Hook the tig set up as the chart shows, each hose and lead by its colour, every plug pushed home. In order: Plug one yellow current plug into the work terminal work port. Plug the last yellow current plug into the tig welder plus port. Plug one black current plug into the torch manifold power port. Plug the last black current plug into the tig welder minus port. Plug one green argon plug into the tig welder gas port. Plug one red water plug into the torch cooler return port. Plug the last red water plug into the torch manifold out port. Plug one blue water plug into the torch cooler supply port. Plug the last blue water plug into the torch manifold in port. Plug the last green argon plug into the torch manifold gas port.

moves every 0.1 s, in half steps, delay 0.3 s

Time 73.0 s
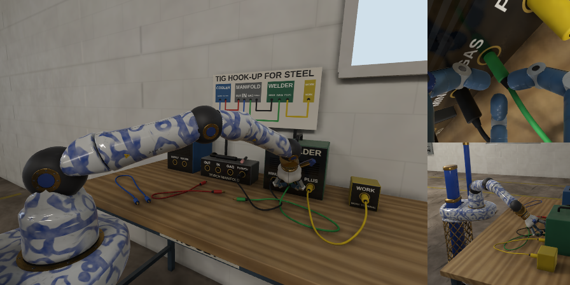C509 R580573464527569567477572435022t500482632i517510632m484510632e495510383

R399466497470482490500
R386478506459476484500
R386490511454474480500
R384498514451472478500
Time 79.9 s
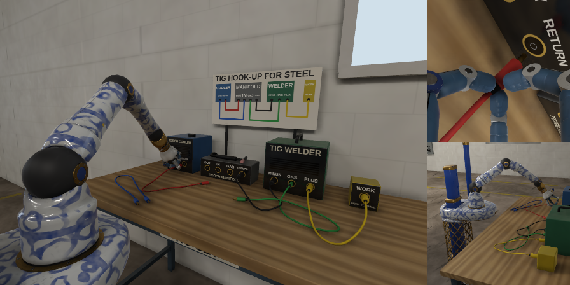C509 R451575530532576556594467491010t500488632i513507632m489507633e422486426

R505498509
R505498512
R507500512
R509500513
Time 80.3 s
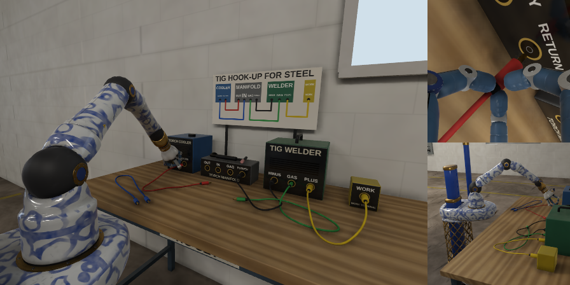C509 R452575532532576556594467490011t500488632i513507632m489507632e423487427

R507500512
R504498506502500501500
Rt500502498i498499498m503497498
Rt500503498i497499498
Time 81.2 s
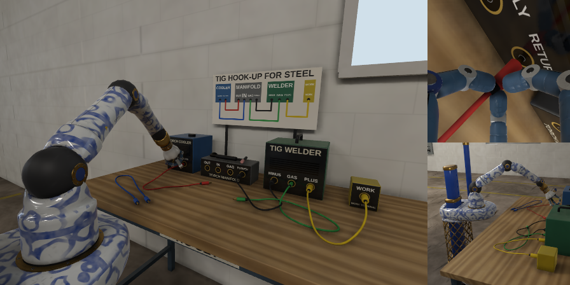C509 R453575535532576556594468490010t500487632i511506631m489506632e425490428

R512500517t500511492i494496496m513492490
R513498520t500510493i497498498
R514498522i498499500
R512500517
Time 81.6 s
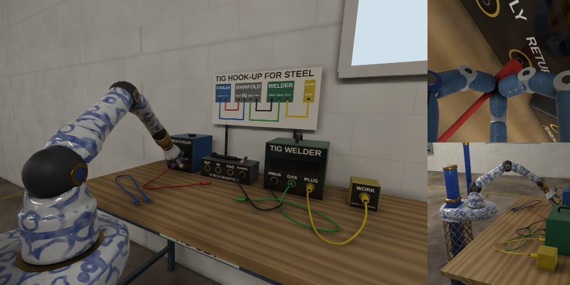C509 R454575536532576556594468490005t500488632i506503626m489506632e426491429

R511498514
hold
hold
R507498508t500505498i499500500m507496496
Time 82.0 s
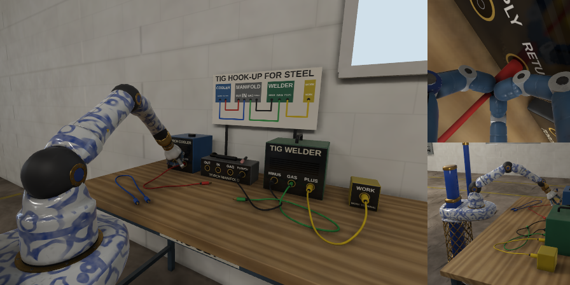C509 R455575538532577556594468490004t500488632i503502626m488506632e427493430

R503498504t500501500i500501500m501500500
R502496501500500500500t500499500i501501500m499500500
R502492501t500498500i502501500m499501500
R498484495t500497499i503501500m498501499
R496476485t500497499i503501500m497502499
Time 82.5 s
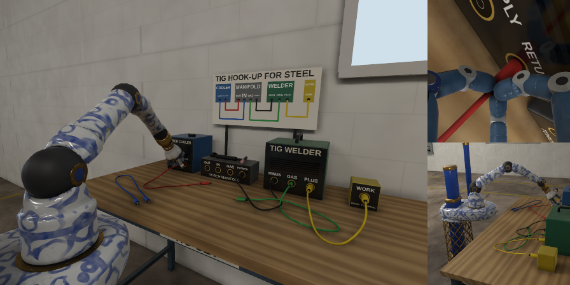C509 R455575538532576556594468490004t500487632i503502626m488506632e427492430

R499464466500502500500t500497500i506503502m497502500
R505456449499506502500t500497501i508504505
R524456425495524506500i508505505m498502501
R546468407491542509500i506504505e499450457
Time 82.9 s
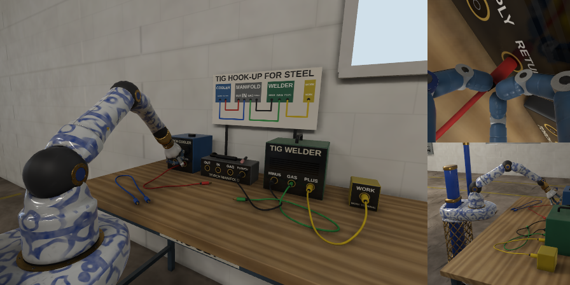C509 R455572536532576556594468490009t500484632i506503626m486507631e426489428

R563488399490552511500i504503503
R575506401489556508500
R579524407491558505500
R579536416493558501500
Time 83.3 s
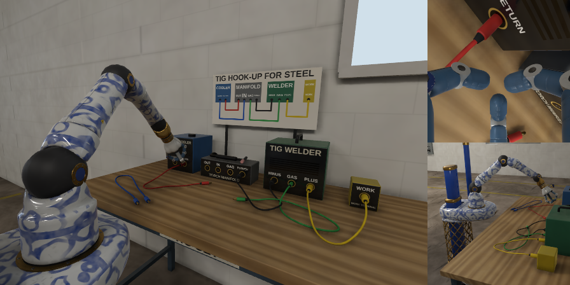C509 R459564522537579549593471476019t500481632i514508631m484509632e425478419

R571544432496552498500
R558550450497544496500i501500500
R541546471497526496500
R526538488499512497500
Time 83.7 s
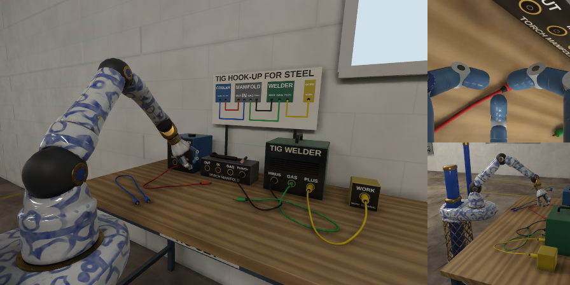C509 R476568502549583528578473443021t500481633i516509632m483510632e425476417

R513522495
R504510497
hold
hold
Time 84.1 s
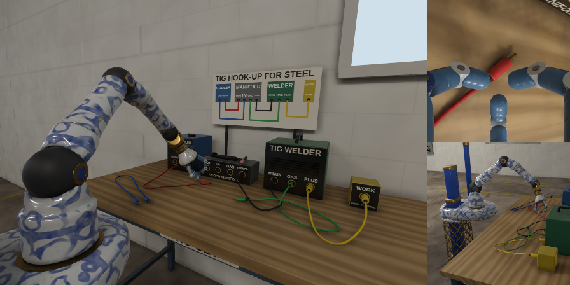C509 R486577495555582517564472428022t500481633i516509632m483510632e424481422

R508510497
R516522495
R513530495
R505528498
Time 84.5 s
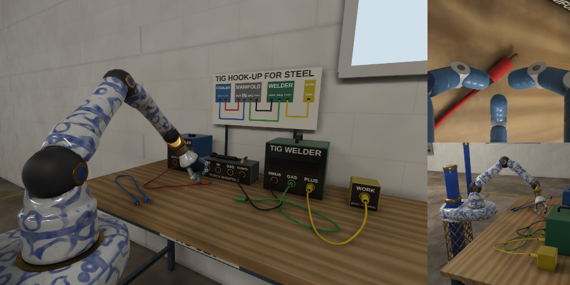C509 R486579495555582516563472428022t500481633i516509632m483510632e424482423

R500524500
R500520500
R500512500
hold
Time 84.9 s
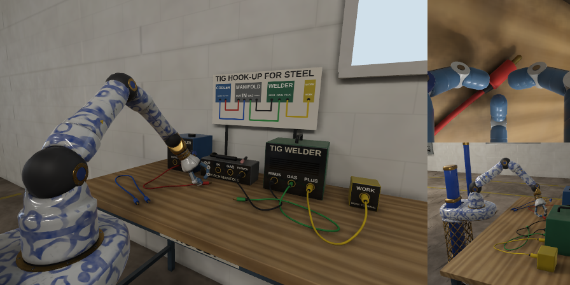C509 R488584494555582516563471428022t500481633i516509632m483510632e425485425

hold
Rt500505500i496498500m503497500
hold
Ri498499500m503497500
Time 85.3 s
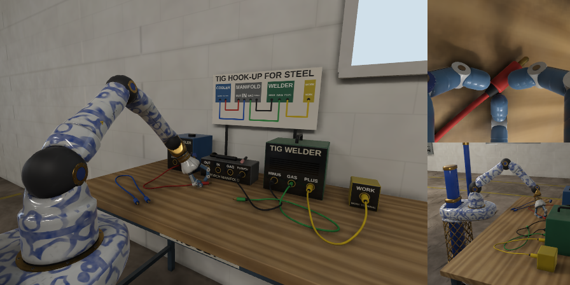C509 R488586494555582517563472428021t500482632i516509632m484510632e425486426

Rt500504500i500501500m504498500
Rt500499500m504498500
Rm504498500
Rt500500499i497498499m501499499
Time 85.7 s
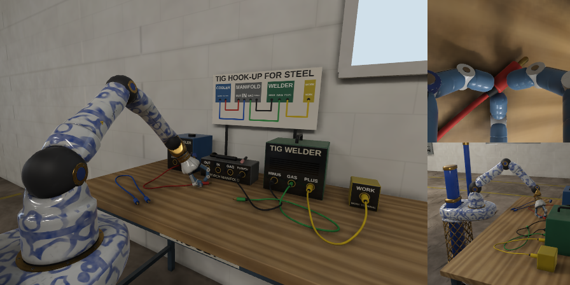C509 R488586494555582517563472428016t500486632i516509632m487507632e425486426

Rt500503498i494497497m503498497
hold
Ri495497498
hold
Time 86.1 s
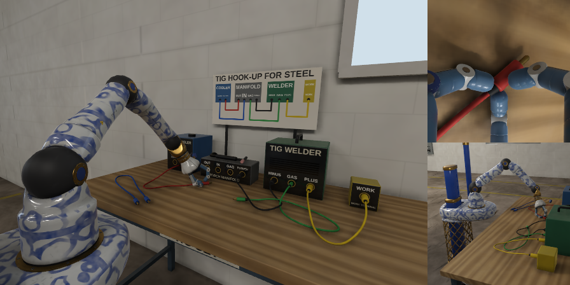C509 R488586494555582516563472428015t500486632i517509632m489507633e425486426

Ri498498500
Rm503497497
R501498498
R497490496
R495478493e504482487
R493464492t500502499i500500501m501498499
R488452492500492500500i501501501
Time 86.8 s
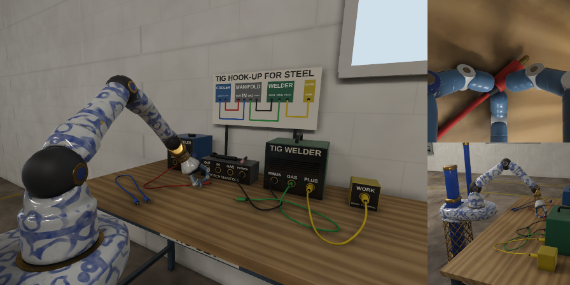C509 R488586494555582516563472428013t500486632i514508631m489507632e425486426

R483442494501478498500
R479444503502462496500t500502499i500499500m502498498
R478458514503446495500t500503499i499499500m503497498
R481478529503436495500
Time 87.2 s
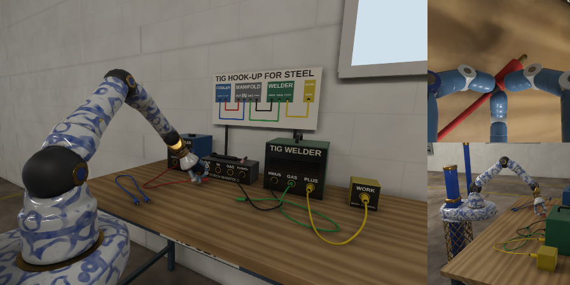C509 R487579493555582518565472429011t500487632i513507631m489506632e425481422

R489496541504434495500
R497508552506440496500i498499499
R506518556505448498500t500503498
R514520554505464498500m503496497
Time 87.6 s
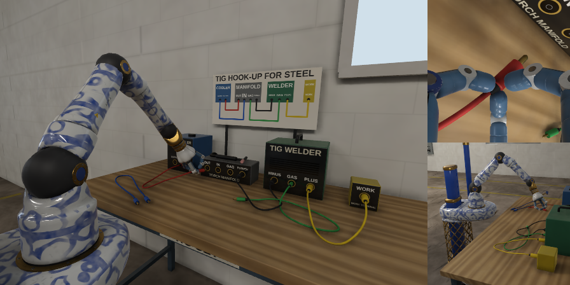C509 R482571496548579538585469456011t500487632i513507632m489506632e426472413

R520520545504482500500
R515514532
R508506515i500500501
R503502504i501501501m503497498
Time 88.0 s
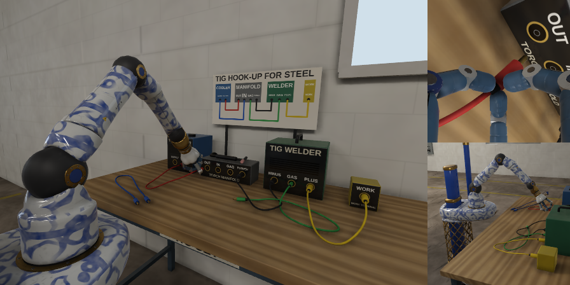C509 R483573507534577555594467488010t500487632i512507631m489506632e438475414

Rt500502498i502501501m502497498
Ri502501501
R501500503
R503498508t500502499i499500499m502499499
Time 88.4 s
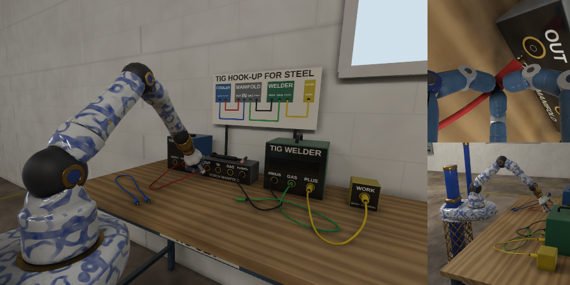C509 R484575512532576556594468490010t500487632i512507631m488506632e442479416

R505498512
R506498510
R505498509
R505500512
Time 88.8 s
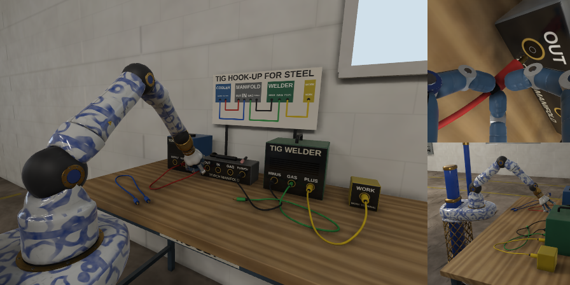C509 R485575513532576556594468490012t500487632i514507632m488506632e443479416

R507500512500498500500
R510500512503494499500
R510500507
hold
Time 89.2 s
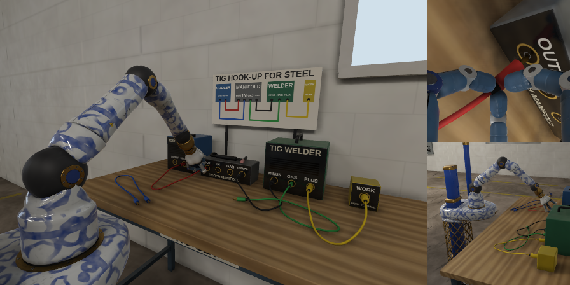C509 R486575515532576556594468490011t500488632i513507631m489506632e444481417

hold
hold
R505500504503496499500m503498498
R507500508503494499500t500505497i496498498m506496496
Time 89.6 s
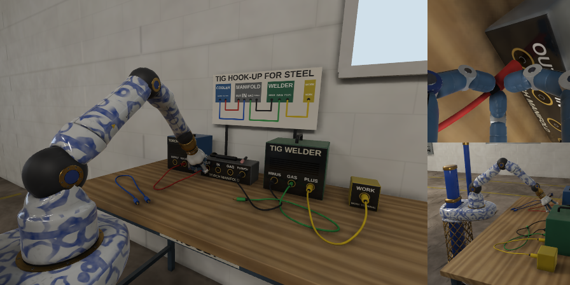C509 R487575516531576558594467492011t500487632i513507631m488506632e447482417

R509500513t500508495i492496495m510494493
R510500516t500510493i490494493m513493491
R511498519
R514500522i496497498m513493490
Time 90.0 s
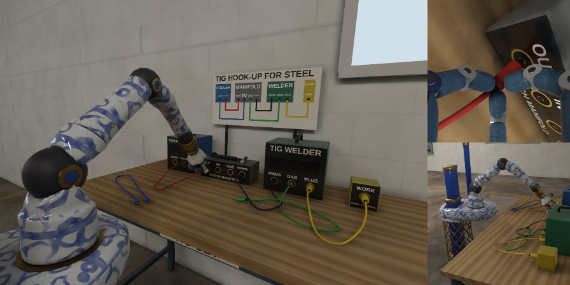C509 R488575517530575559594467494011t500487632i512507631m488506632e448482416

Rm513492491
R508498515503498499500m513493492
hold
hold
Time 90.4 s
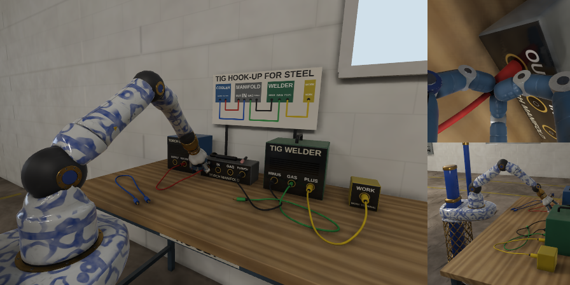C509 R489575519530575559594467495004t500487632i503502625m488506631e450484417

R503498508t500508496m510495494
R500498504t500503499m504498498
R499496502t500499500m499500500
R499492502t500498500i501501500m499501500
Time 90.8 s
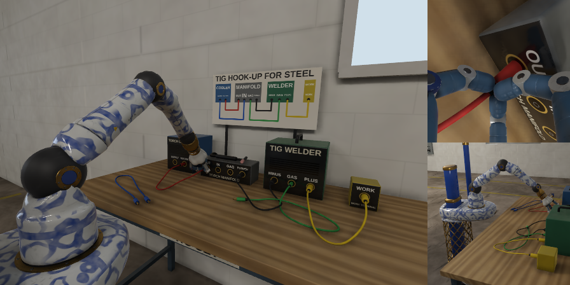C509 R489575519529575559594467495004t500487632i504502625m488506631e451484417

R495484496t500497500i502501500m498501500
R490478484t500497499i503502500m498502499
R477468469t500497500i505503501m497502500
R467462455495498497500t500497500i508505504m498502501e479452461
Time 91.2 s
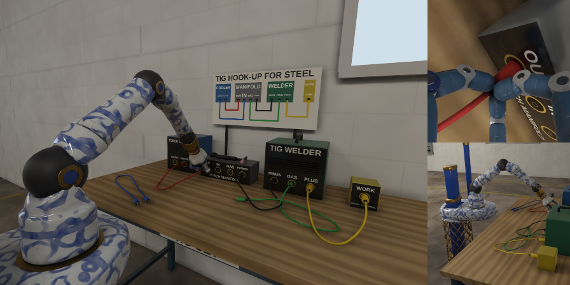C509 R489574519529575560594467495006t500486632i504502625m487506632e450483417

R451462440479486492500i508505505e491452451
R444470432464474487500i507504505m499501501e501458447
R443478434454466484500i505503504e507472459
R449486441450464484500t500500501e511486474
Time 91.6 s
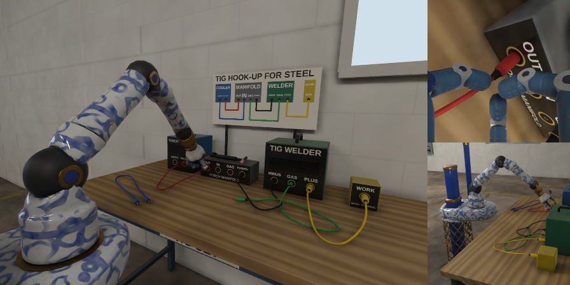C509 R485568513530575559594466496014t500482632i508505626m484508631e446476411

R449492444450460489500
R449496444449458491500
R448498443450458493500
R446502442451458496500
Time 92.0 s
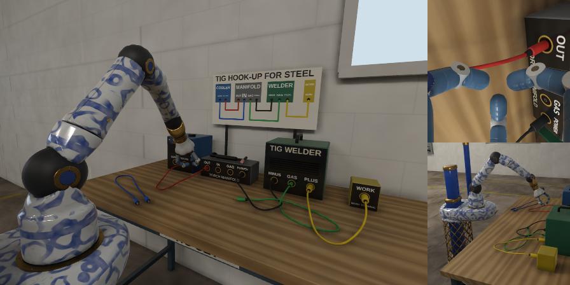C509 R474564499528586542587458526021t500481632i516509632m484509632e446469403

R447504440452458499500
R448506439450456502500
R447510440451456505500
R448512443452456508500
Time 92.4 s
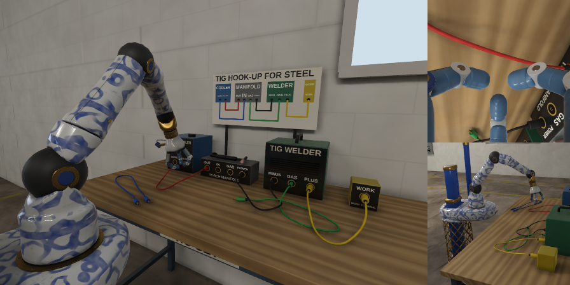C509 R463564486525595519571469563021t500481633i516509632m484509632e446469401

R451514445452456512500
R453516446453456515500
R456518449454456517500
R461518452455458520500e518538536
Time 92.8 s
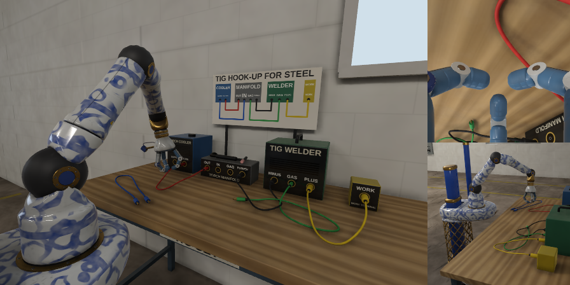C509 R452566473522597493547496588021t500481633i516509632m484509632e446470404

R466520456455458523500
R468524460456460525500
R470526461461466525500
R476530464470474521500
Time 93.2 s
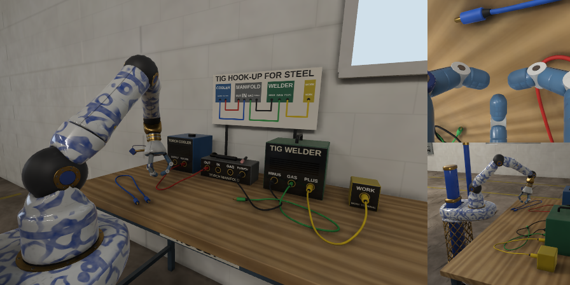C509 R443569461517593468516529594021t500481633i516509632m484509632e448476410

R485532468480484513500
R490532475490492506500
R495520487
R500508496
